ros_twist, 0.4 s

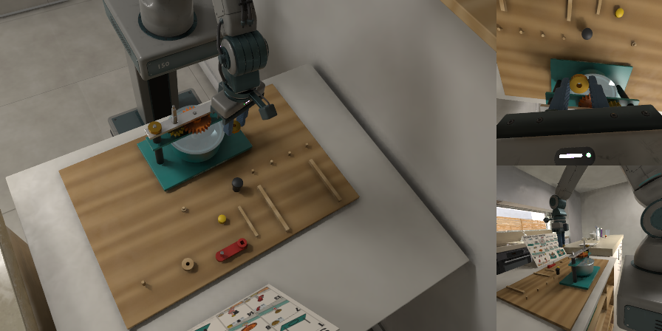R 498 -31 213, 0 0 -100, 24 -97 0, 29. Base. Camera 927 -333 954, -38 33 -87, 50 86 11

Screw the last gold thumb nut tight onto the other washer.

twist: {linear: {x: -0.037, y: 0.061, z: 0.020}, angular: {x: -0.01, y: 0.00, z: 0.67}}
gripper: {position: 0.000}
cmd_vel: {linear: {x: 0.000, y: 0.000}, angular: {z: 0.000}}
